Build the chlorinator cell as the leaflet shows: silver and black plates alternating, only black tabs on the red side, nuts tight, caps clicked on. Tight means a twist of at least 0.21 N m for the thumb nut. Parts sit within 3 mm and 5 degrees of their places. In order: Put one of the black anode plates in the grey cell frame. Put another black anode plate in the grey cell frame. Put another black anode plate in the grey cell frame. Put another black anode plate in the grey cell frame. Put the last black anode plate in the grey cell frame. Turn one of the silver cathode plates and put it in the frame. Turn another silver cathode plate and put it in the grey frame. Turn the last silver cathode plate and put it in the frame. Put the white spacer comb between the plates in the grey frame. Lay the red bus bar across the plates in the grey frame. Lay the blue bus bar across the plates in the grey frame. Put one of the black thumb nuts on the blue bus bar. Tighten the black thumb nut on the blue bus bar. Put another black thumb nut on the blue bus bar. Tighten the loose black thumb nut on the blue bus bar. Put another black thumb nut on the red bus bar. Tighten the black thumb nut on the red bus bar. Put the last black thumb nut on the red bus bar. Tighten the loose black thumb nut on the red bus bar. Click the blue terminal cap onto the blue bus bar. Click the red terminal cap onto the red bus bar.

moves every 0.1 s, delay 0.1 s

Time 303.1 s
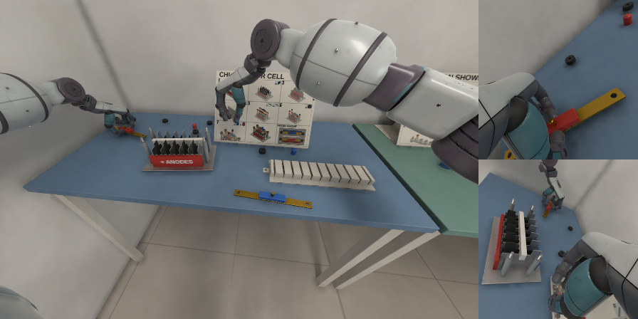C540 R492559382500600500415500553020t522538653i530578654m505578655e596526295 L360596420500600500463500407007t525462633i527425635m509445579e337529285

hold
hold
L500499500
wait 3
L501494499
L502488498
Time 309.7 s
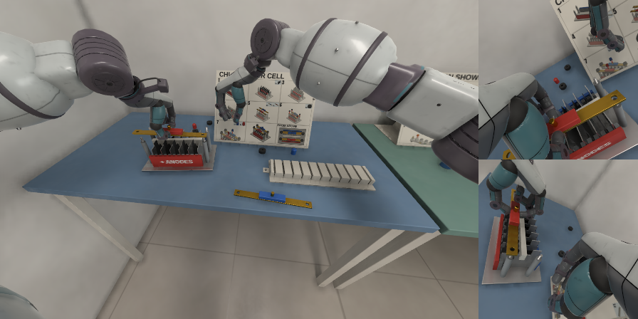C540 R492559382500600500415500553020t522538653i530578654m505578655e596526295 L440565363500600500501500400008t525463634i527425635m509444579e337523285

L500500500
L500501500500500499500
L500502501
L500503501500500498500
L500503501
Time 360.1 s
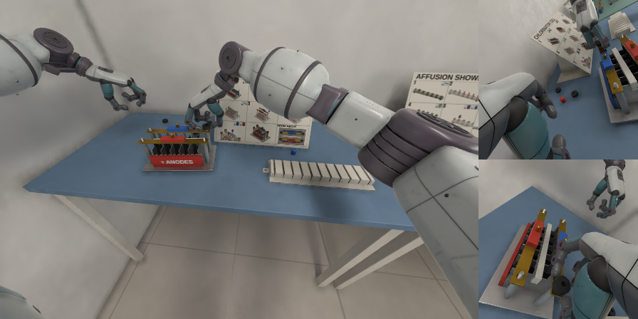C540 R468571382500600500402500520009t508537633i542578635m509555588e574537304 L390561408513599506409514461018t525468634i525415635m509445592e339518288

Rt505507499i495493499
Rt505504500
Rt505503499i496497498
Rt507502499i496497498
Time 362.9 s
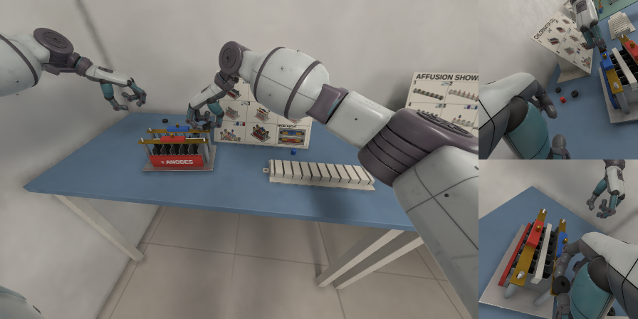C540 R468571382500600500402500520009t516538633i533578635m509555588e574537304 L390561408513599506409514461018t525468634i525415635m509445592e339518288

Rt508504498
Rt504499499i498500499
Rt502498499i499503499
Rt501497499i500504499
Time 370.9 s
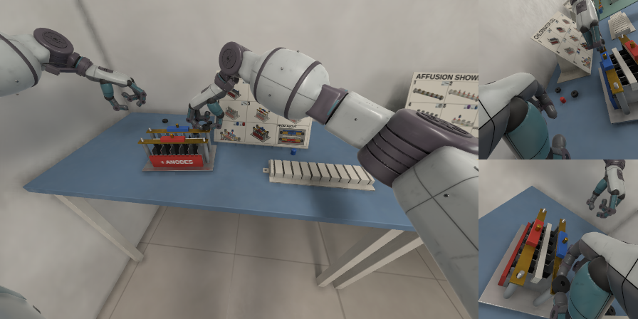C540 R468571382500600500402500520011t522536633i528580635m509555588e574538304 L390561408513599506409514461018t525468634i525415635m509445592e339518288

Rt502497499i500505500
Rt500497500i502504500
Rt494499500i506502500
Rt488501500i512498500
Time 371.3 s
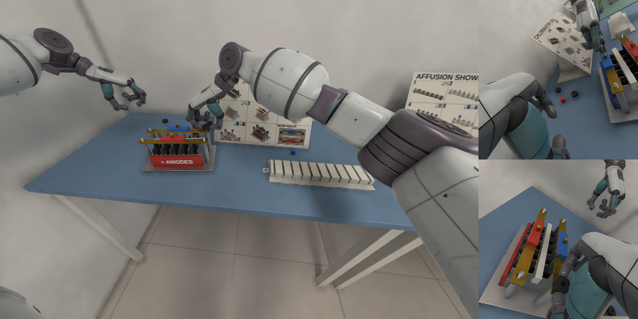C540 R468571382500600500402500520016t525533633i526584635m509555588e574538304 L390561408513599506409514461018t525468634i525415635m509445592e339518288

Rt485504500i514495500
Rt488505500i510493500
Rt495506499i503493499
Rt502507499i498493498
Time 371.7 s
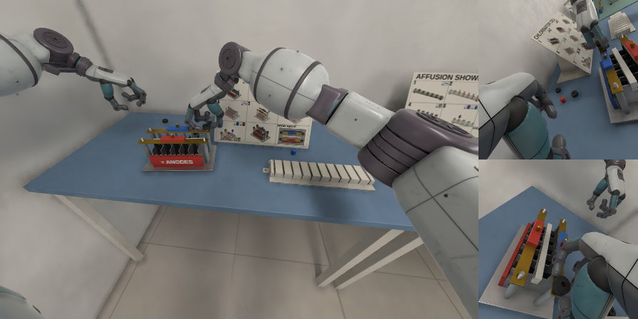C540 R468571382500600500402500520011t509536633i541579635m509555588e574538304 L390561408513599506409514461018t525468634i525415635m509445592e339518288

Rt505508499i495493498
Rt505505500
Rt505504499
Rt506503499i496497499
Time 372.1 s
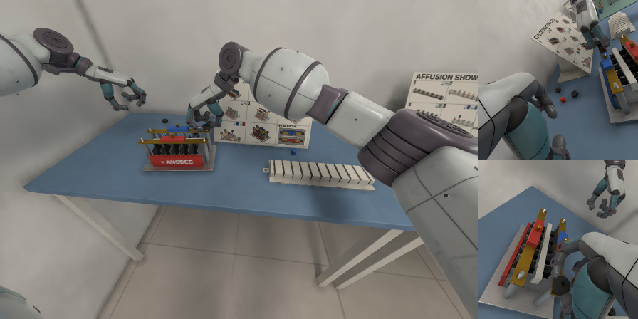C540 R468571382500600500402500520003t510541633i539574635m509555588e574537304 L390561408513599506409514461018t525468634i525415635m509445592e339518288

Rt508502498i495498498
Rt509501498i494498498
Rt509502498i493498498
Rt509503498i493497498
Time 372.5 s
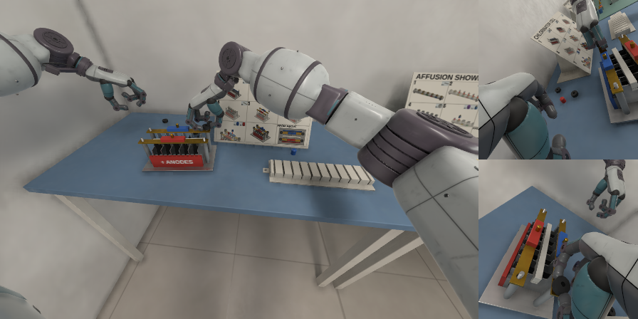C540 R468571382500600500402500520007t514538633i536577635m509555588e574537304 L390561408513599506409514461018t525468634i525415635m509445592e339518288

Rt509503498i494496498
Rt508504498i496495498
Rt504499500i497500500
Rt502498499i499503499
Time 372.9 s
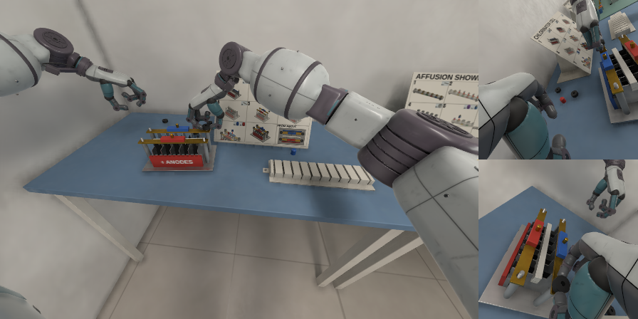C540 R468571382500600500402500520011t522536633i527580635m509555588e574538304 L390561408513599506409514461018t525468634i525415635m509445592e339518288

Rt501497499i500504500
Rt497498499i504503500
Rt491500500i510500500
Rt486503500i514496500
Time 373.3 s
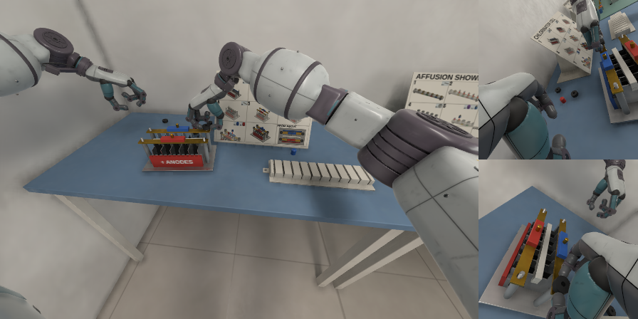C540 R468571382500600500402500520016t523533633i527584635m509555588e574538304 L390561408513599506409514461018t525468634i525415635m509445592e339518288

Rt486505500i513494500
Rt492506500i506493500
Rt500507500i500493499
Rt505508499i496492498
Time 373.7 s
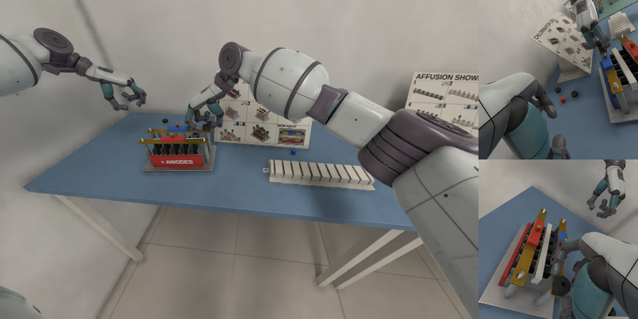C540 R468571382500600500402500520009t508537633i542578635m509555588e574538304 L390561408513599506409514461018t525468634i525415635m509445592e339518288

Rt506506499i496494498
Rt505504499i496496499
Rt506503498i496497498
Rt507502498i495497498
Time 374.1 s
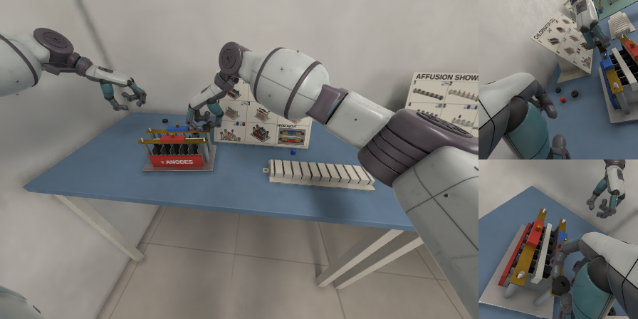C540 R468571382500600500402500520004t510541633i540575635m509555588e574537304 L390561408513599506409514461018t525468634i525415635m509445592e339518288

Rt508502498i494498498
Rt509502498i493498498
Rt510503498i493497498
Rt510503498i494496498
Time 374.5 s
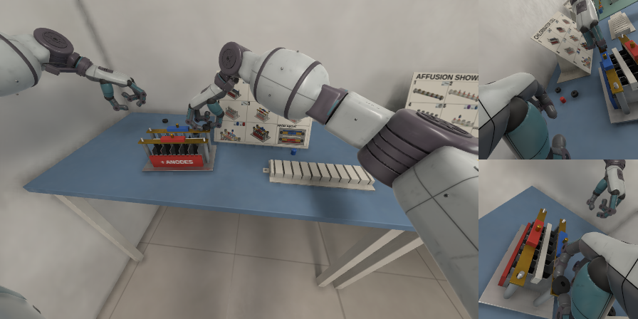C540 R468571382500600500402500520008t515538633i534578635m509555588e574538304 L390561408513599506409514461018t525468634i525415635m509445592e339518288

Rt509504498i495495498
Rt505499499i497499499
Rt502498499i498502499
Rt502497499i500504499
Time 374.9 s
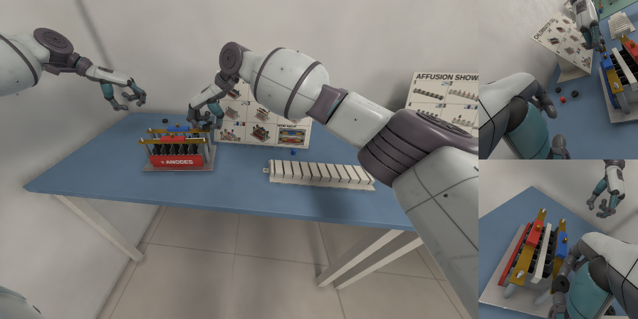C540 R468571382500600500402500520012t524535633i527580635m509555588e574538304 L390561408513599506409514461018t525468634i525415635m509445592e339518288

Rt499498500i502503500
Rt493500500i507501500
Rt487502500i512497500
Rt485504500i514494500
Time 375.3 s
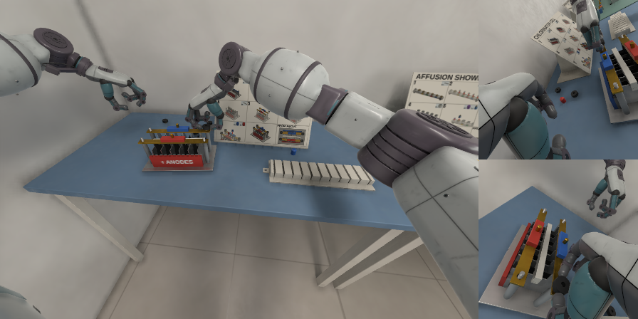C540 R468571382500600500402500520016t522533633i529584635m509555588e574538304 L390561408513599506409514461018t525468634i525415635m509445592e339518288

Rt490505500i509494500
Rt497506499i503493499
Rt503508499i497493499
Rt505508499i495493499
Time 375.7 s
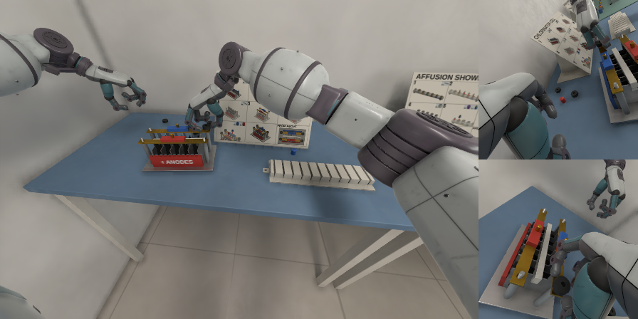C540 R468571382500600500402500520008t508538633i542577635m509555588e574537304 L390561408513599506409514461018t525468634i525415635m509445592e339518288

Rt505505500
hold
Rt506503499i497497498
Rt506503498i496497497
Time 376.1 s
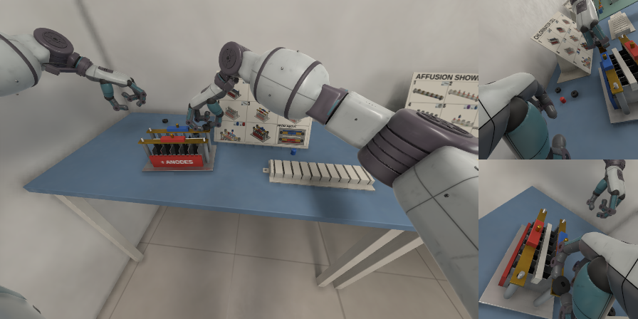C540 R468571382500600500402500520003t510541633i539574635m509555588e574537304 L390561408513599506409514461018t525468634i525415635m509445592e339518288

Rt507502498i495498498
Rt507503498i495497498
Rt507503498i495497498
Rt506504498i496497498
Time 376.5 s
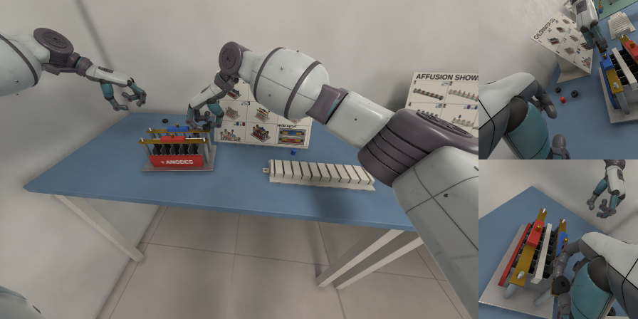C540 R468571382500600500402500520007t514538633i536577635m509555588e574537304 L390561408513599506409514461018t525468634i525415635m509445592e339518288

Rt506504498
Rt501498500i499501500
Rt500497500i501504500
Rt499497500i502504500
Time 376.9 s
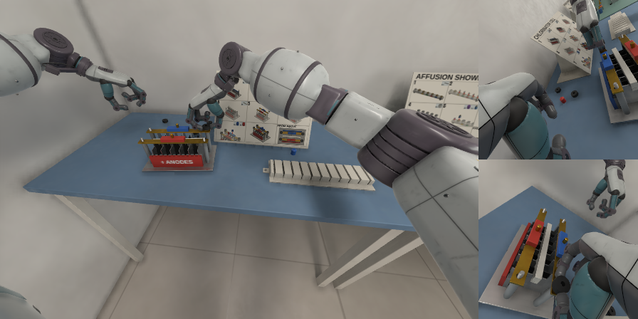C540 R468571382500600500402500520010t518537633i532579635m509555588e574538304 L390561408513599506409514461018t525468634i525415635m509445592e339518288

Rt497499499i504502499
Rt493501500i506499500
Rt491503500i508496500
Rt492503500i506496500
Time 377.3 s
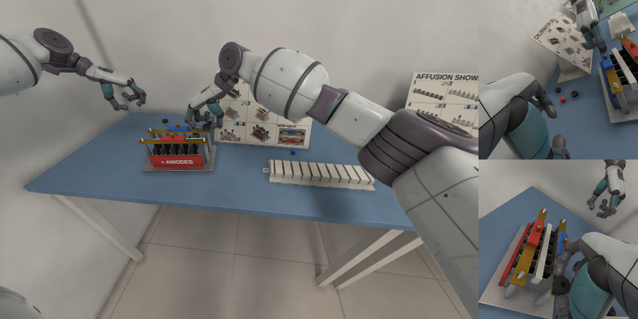C540 R468571382500600500402500520014t514534633i536582635m509555588e574538304 L390561408513599506409514461018t525468634i525415635m509445592e339518288

Rt497505499i502495499
Rt502506499i498494499
Rt506508499i496492498
Rt506506500i496494499
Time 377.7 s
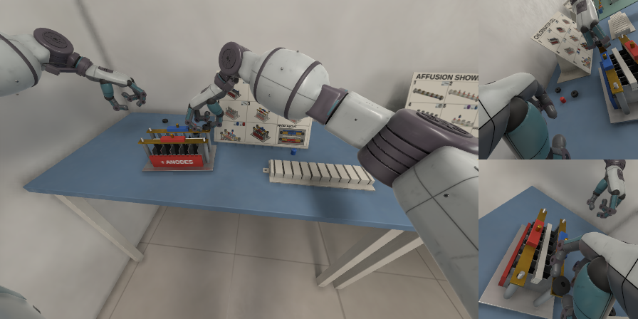C540 R468571382500600500402500520006t508539632i541576634m509555588e574538304 L390561408513599506409514461018t525468634i525415635m509445592e339518288

hold
Rt505504499
Ri497496498
hold
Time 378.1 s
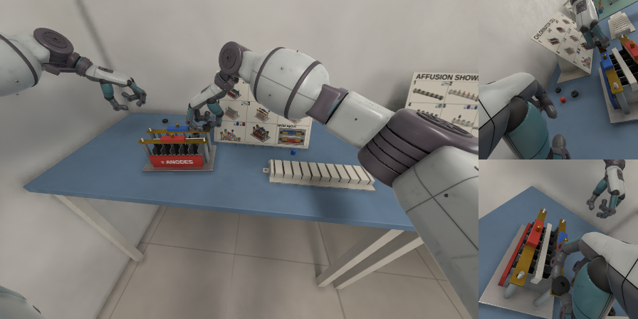C540 R468571382500600500402500520004t510541633i540575635m509555588e574537304 L390561408513599506409514461018t525468634i525415635m509445592e339518288

Rt505504499i497496498
Ri497496498
hold
hold
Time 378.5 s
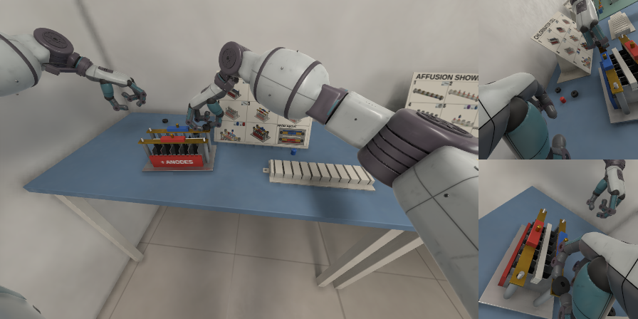C540 R468571382500600500402500520005t511540633i539575635m509555588e574537304 L390561408513599506409514461018t525468634i525415635m509445592e339518288

hold
Rt501502499i499498499
Rt499498499i502502499
Rt498496499i503504499
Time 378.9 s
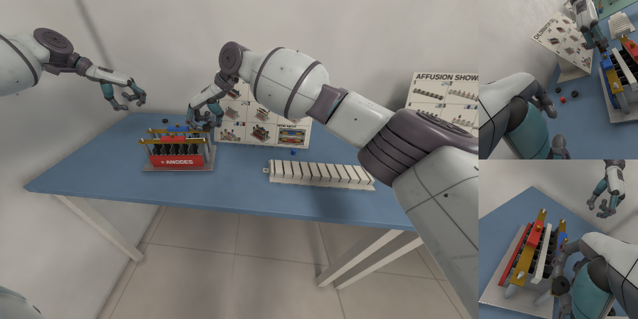C540 R468571382500600500402500520006t511539633i538576635m509555588e574537304 L390561408513599506409514461018t525468634i525415635m509445592e339518288

Rt502496500i500505500
Rt507496500i494506500
Rt512496500i489505500
Rt512497500i488503500
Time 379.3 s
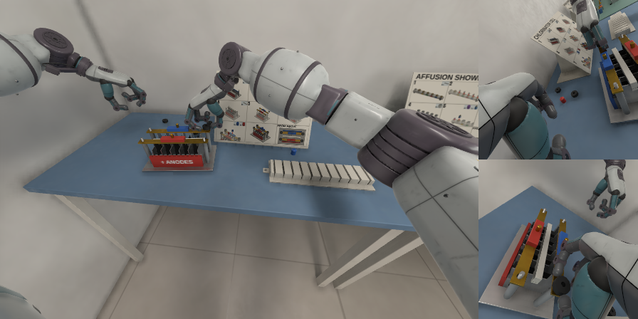C540 R468571382500600500402500520014t515535633i536582635m509555588e574538304 L390561408513599506409514461018t525468634i525415635m509445592e340518288

Rt499500500i501500500
Rt502498501i497501501m500500504
Rt502498500i497501500m500500505
Rt505500500i494500500
